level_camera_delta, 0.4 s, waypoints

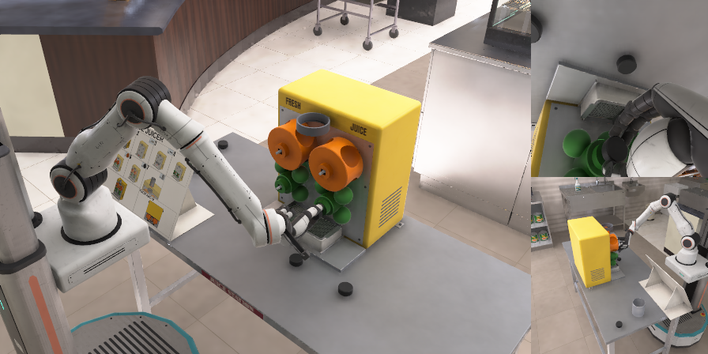R 128 963 1238, 69 1 72, -37 87 34, 33, tips 22 39 176, 33 94 178, 9 93 177, -14 61 79, -31 60 72. Base. Camera 1135, -1 56 83, 100 1 0

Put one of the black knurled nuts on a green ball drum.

R507500507500500500485t501514496i499494498m500493498r500500500l501500500 B500500500
